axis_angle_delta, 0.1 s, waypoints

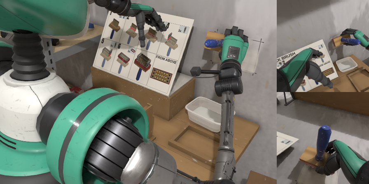R 684 -160 327, 85 46 -27, 31 0 95, 54, tips 15 9 124, 21 78 125, 4 78 125, -12 78 121, -28 79 110. L 528 35 357, 18 -35 -92, -98 1 -20, 96, tips 15 12 123, 21 -104 125, 4 -106 126, -12 -107 122, -28 -105 102. Base. Camera -203 -494 692, 66 54 -53, 63 -78 -1

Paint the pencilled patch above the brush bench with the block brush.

right position: 0.2 0.0 0.2; rotation: -0.41 0.90 -0.13 0.4; gripper: 4.0; thumb: 0.0 2.9 -0.4; index: 0.0 -1.4 -0.2; middle: 0.0 -0.6 0.0; ring: -0.1 -0.4 -0.1; little: 0.0 0.0 0.0
left position: 0.0 0.0 0.0; rotation: -0.58 0.82 -0.01 0.5; thumb: 0.0 0.0 -0.1; index: 0.0 -0.2 -0.1; middle: 0.0 0.0 0.0; ring: 0.0 0.0 0.0; little: 0.0 0.0 0.0
base: 0.1 0.0 0.0
